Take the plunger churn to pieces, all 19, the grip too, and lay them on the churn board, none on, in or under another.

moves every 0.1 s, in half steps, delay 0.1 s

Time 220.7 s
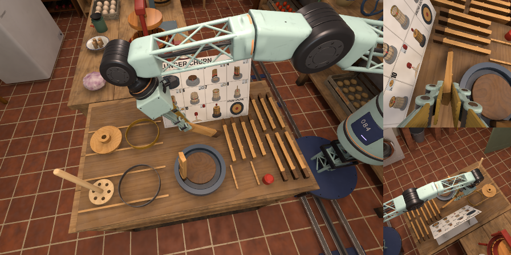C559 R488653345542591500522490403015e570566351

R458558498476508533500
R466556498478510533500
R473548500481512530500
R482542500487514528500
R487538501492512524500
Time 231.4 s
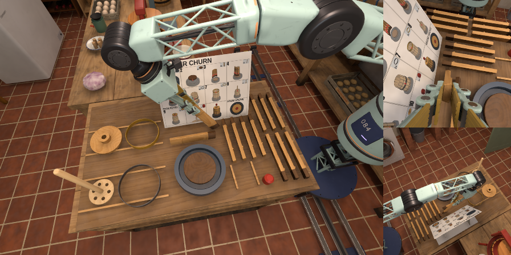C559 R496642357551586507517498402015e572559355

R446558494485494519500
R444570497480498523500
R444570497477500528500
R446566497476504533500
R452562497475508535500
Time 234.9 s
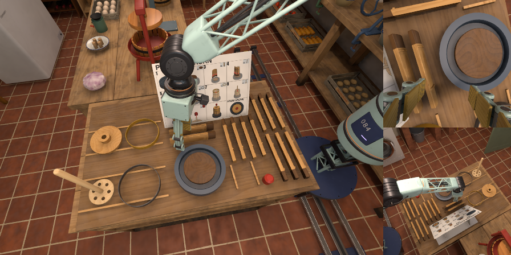C559 R489658333499599487472487405096e591515352

R544508426512530495500
R545510427510530496527
R542516427510528496500
R540522434510526496511
R527538455507518496500
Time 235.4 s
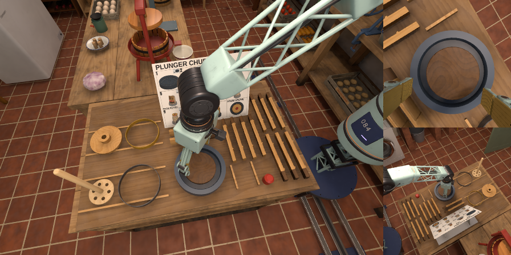C559 R500661313499600497446497416138e596510336

R514546477503508497500
R502544493
R501532499
R500516503499500501500
hold
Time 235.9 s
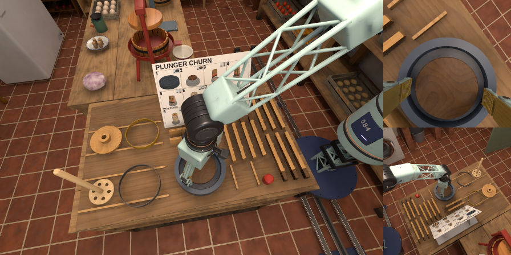C559 R503671309501600500441501419139e594515329

R500498500
hold
hold
R500504500
R500510500
R500514500
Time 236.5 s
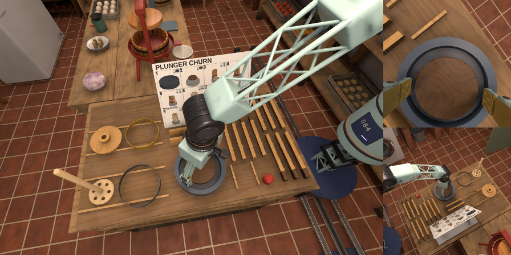C559 R503671309500600500441500419139e594514330

R500516500
R501518501
R501520501
R501516501
R500510500
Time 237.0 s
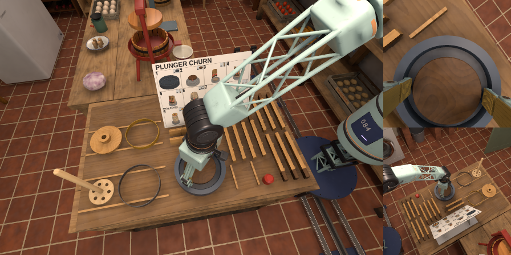C559 R503675309500600500441500419139e593517329

R500504500
hold
hold
R501500499500500500460
R501500499500500500460
R500500500500500500460
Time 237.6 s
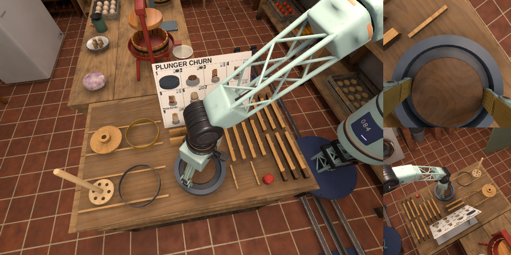C559 R503677309500600500441500419138e592518329

R500500500500500500490
R500500500500500500490
R500500500500500500490
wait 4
R500496500
R500492500
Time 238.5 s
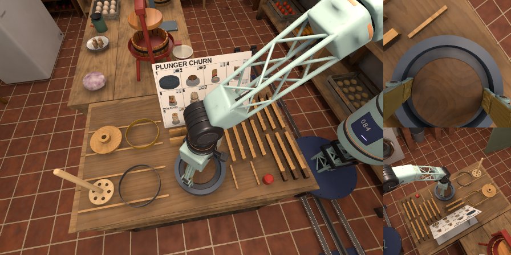C559 R503677309500600500441500419131e593518329

R500486500
R500484500
R500482500
R500482500
R500482500
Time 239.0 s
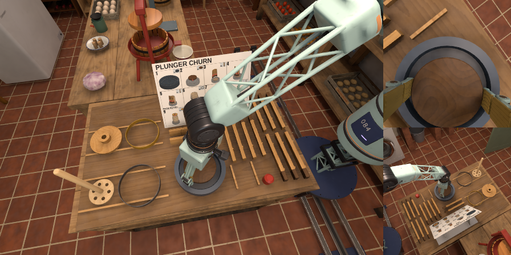C559 R503673309500600500441500419131e594516329

R500482500
R500486500
R500490500
R500494500
hold
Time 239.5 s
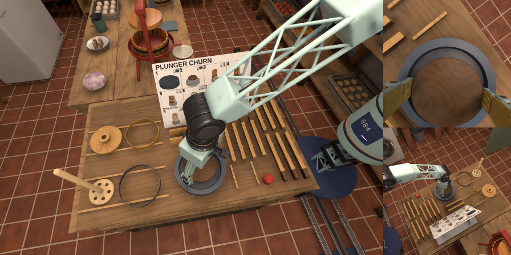C559 R503670309500600500441500419131e595513330

hold
hold
R500488500
R504476499
R526468496
R550474490
